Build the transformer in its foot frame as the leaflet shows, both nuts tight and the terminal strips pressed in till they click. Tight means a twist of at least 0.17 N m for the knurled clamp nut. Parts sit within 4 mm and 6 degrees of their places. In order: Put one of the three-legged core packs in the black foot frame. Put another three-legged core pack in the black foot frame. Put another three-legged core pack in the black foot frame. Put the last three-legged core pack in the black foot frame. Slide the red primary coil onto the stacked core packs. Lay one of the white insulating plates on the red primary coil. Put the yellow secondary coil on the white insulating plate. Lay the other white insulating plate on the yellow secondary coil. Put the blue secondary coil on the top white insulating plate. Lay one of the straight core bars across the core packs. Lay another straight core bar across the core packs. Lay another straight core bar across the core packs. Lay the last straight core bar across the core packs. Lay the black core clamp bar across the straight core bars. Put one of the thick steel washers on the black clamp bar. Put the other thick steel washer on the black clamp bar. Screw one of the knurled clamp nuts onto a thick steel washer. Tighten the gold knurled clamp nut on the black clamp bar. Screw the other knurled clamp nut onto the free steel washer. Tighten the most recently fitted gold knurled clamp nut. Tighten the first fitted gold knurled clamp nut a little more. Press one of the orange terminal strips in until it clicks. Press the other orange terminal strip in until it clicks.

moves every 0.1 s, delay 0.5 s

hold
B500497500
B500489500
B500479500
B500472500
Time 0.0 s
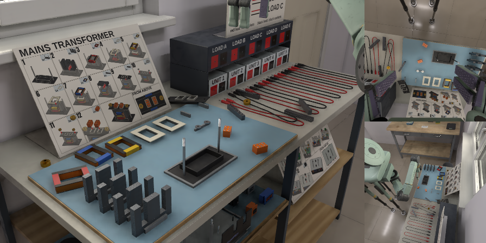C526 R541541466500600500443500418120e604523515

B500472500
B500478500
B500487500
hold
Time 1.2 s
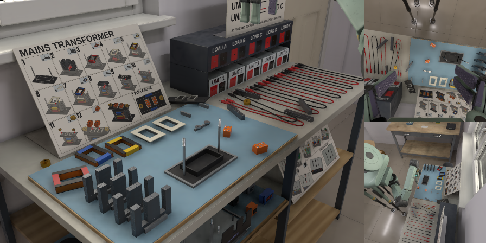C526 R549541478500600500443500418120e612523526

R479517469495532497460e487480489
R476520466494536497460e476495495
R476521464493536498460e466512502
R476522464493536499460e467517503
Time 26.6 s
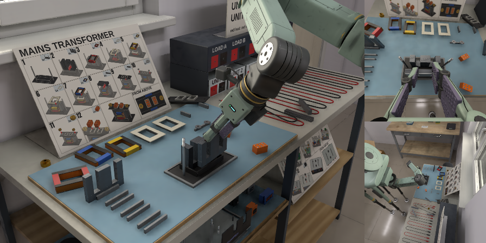C526 R519595437459580545568494573032e551523497

R499503501
R498507501
R499507501
R500504500
R499501499499499500500
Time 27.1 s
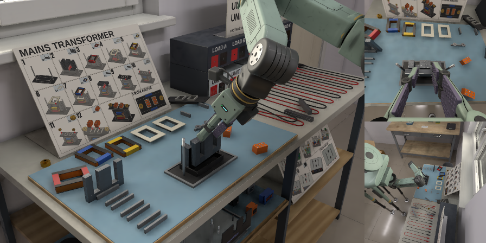C526 R517596439460580545568493573032e553524498

R498500498498499501500
R500502501497500503500
R501504502496500504500
R500505502497500503500
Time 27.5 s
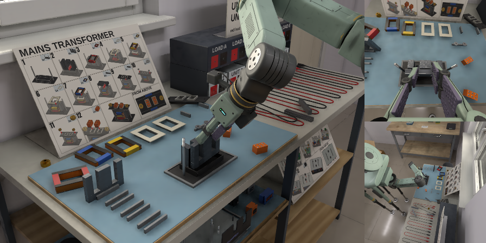C526 R516599440460580545568493573032e552525498

R499504502
R499504502499500500500
R500503502498500499500
R500501501
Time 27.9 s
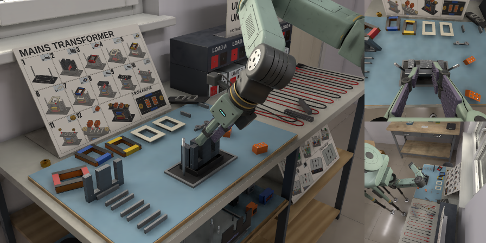C526 R516600440458580543567496574032e553526500

hold
hold
hold
R500500500500500500514
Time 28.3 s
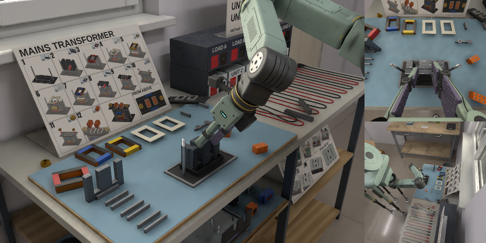C526 R516602441456581540568500574032e554527502

R500500500500500500504
hold
hold
hold
hold
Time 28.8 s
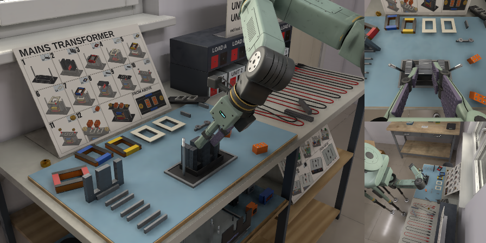C526 R516603441457581539568500574032e555528503

R500494500
R501484500
R501474500
R501469499
R493468496
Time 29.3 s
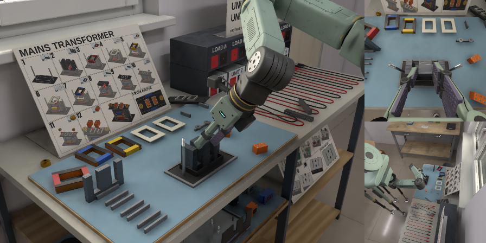C526 R516603441457581539568500574036e555528503

R480472492
R466481488
R457493484
R452502481500500500500
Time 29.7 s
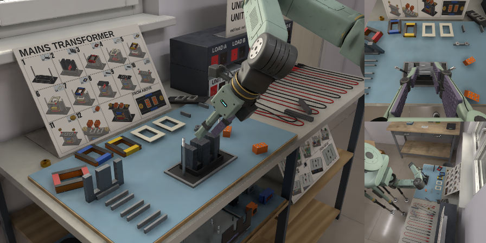C526 R516595441457581539568500574036e557525504

R452507480
R452508480
R452509479
R453509479
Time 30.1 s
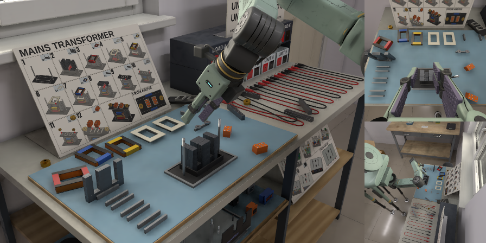C526 R506585437457582539568500574036e556520500

R456510479
R459511480
R466513482
R473515486
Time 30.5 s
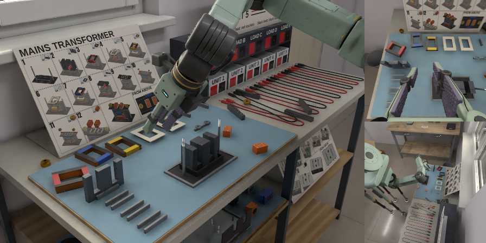C526 R485587429458582539568499573036e545524489

R481519491
R487516494
R494509497
hold
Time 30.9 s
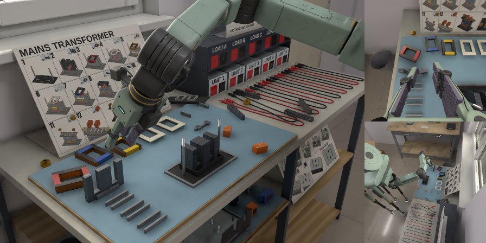C526 R469591421459582539568499573036e536529476

R501500500499500500500
hold
hold
R500502500
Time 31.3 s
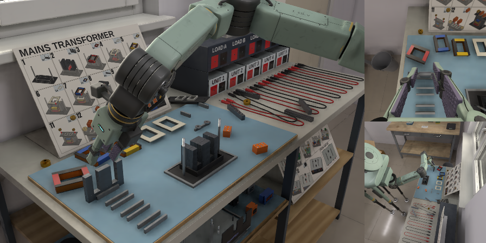C526 R459598416458582539568500573036e532534469

R501504500
R502505500
R502505500
R501505500
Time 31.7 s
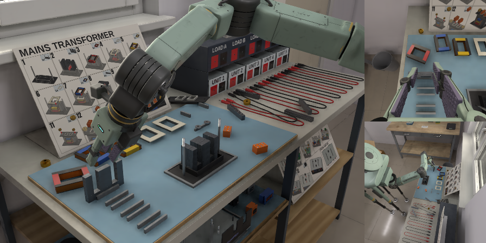C526 R459598416458582539568500573036e532535469

R501505500
R501505500
R500506500
R499506500
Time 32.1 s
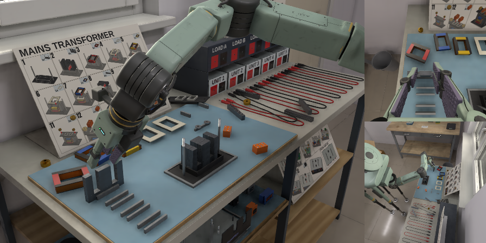C526 R460599416458582539568500573036e532535469

R499506500
R500504500
R500502500
hold
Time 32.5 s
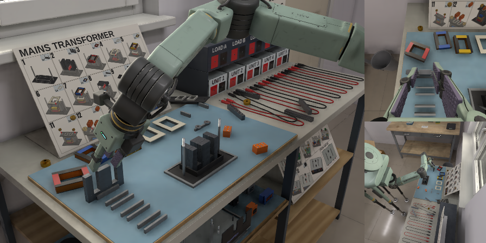C526 R460602416458582539568500573036e532536469

R500500500500500500464
hold
hold
hold
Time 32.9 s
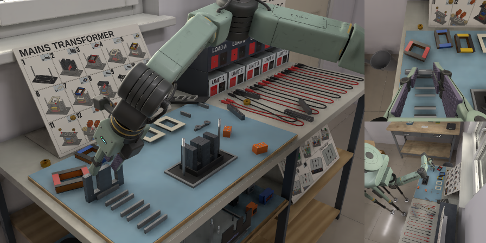C526 R460604416458582539568500573036e531538469

hold
hold
hold
hold
hold
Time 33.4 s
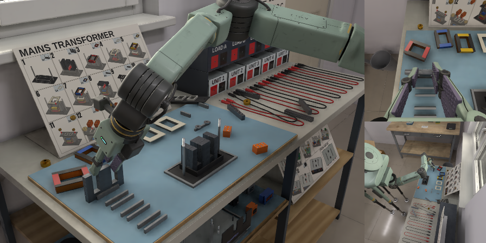C526 R460604416458582539568500573032e531538469

hold
R501489500
R503479499
R508476492
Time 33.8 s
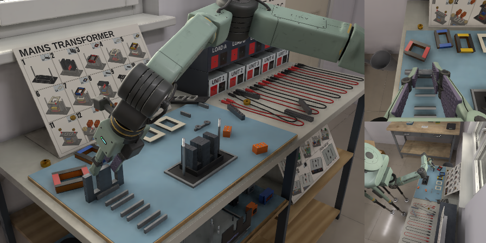C526 R460604416458582539568500573032e531538469

R516481485501500500500
R527485480
R537489482502500500500
R544494492
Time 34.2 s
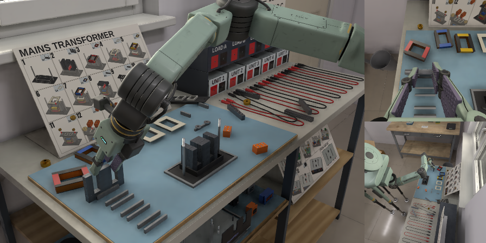C526 R460603416458582539568500573032e531537469

R548498505502500499500
R547500516
R547500520502501499500
R547500522502501499500
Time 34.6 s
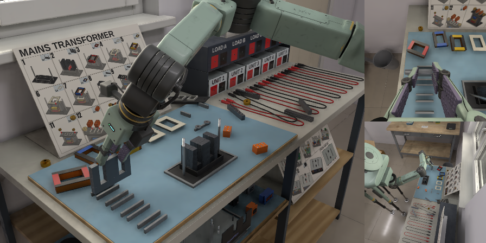C526 R467594411458582539568500574032e532532467

R547500523502500499500
R546500523502500499500e513496522
R547499523502501499500e513496521
R542499522502501499500e512497517
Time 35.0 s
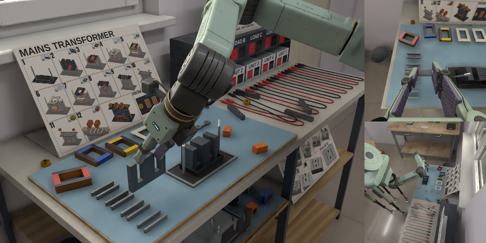C526 R487593412458581540567498574032e535528473

R537500521502501499500
R523503521
R507505521
R494506520501500499500
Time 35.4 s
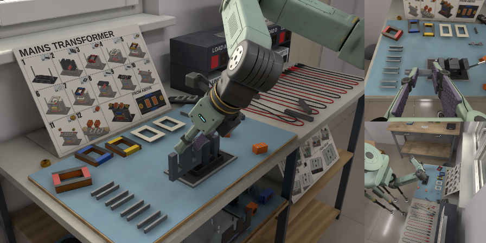C526 R507593421458580542567496574032e541525483

R488505517
R491502510
hold
hold
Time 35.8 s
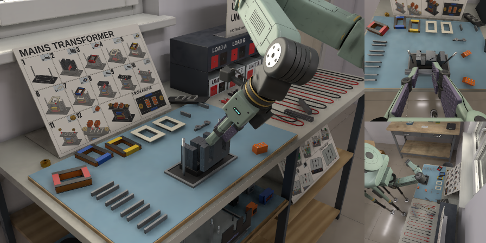C526 R521594430459580544567494574032e547524491

hold
R499504502
R498508503501500501500
R499508503
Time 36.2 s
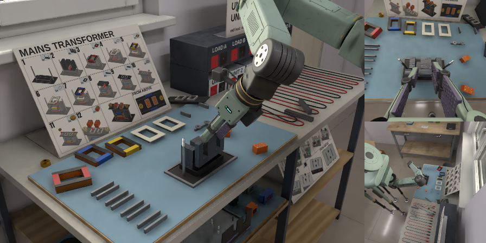C526 R518596437460580545567493573032e551525497

R501506501
R500503500499500501500
R498501499498500501500
R500502501496500502500
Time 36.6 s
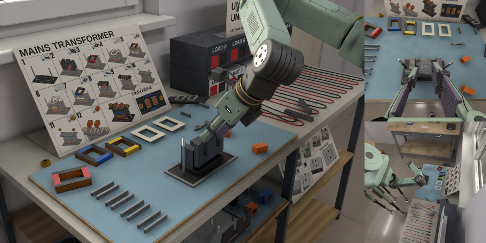C526 R518596437459580545567493574032e551525497

R502504503495500502500
R501505502495500501500
R500504501
R500504500499500499500
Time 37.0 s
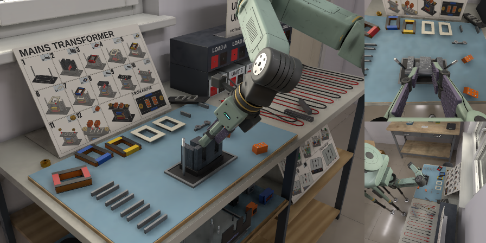C526 R518600438458579545567494574032e550527497

R499503500
hold
hold
R500499500
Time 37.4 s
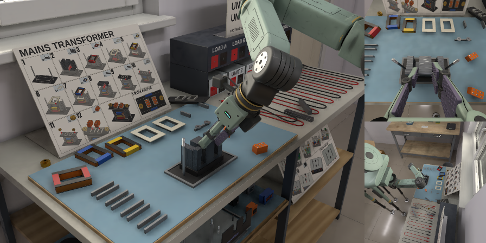C526 R518602439457581540568500574032e553529501

hold
hold
hold
R500500500500500500515
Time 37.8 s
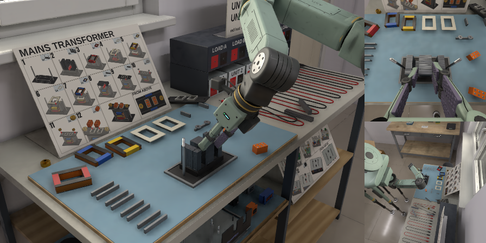C526 R518603439458582539568500574032e553530502

R500500500500500500504
hold
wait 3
R500497500
R499489501
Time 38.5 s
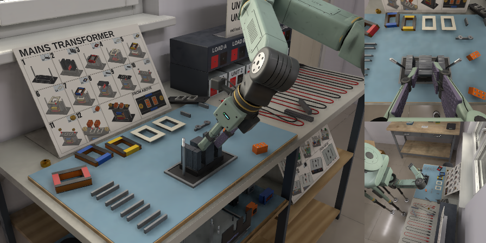C526 R518603439458582539568500574035e553530502

R498479501
R499472500499502499500
R494470499499503499540
R480474496498504498540
R466483494498505497540
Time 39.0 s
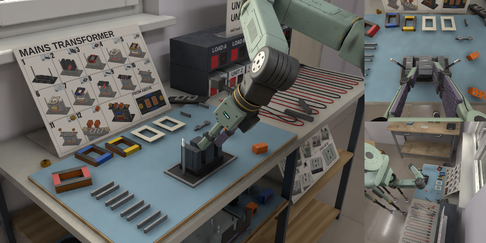C526 R518602439458582539568500574036e553529502

R456496492497507497540
R452507492496509497540
R449513492496509497536
R449515492496507498500
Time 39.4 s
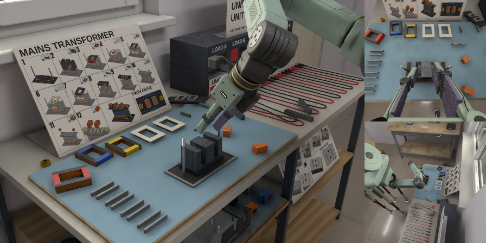C526 R515590439460583539570500572039e556525503

R448516492496506499500
R448516492496506499500
R450516492497506499500
R451516492497506499500
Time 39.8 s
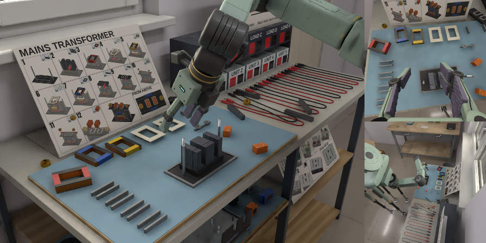C526 R497589436469587539577499563071e550526497

R451516492496506499500
R452516493496506499500
R453517493496507499500
R456517493496507499500
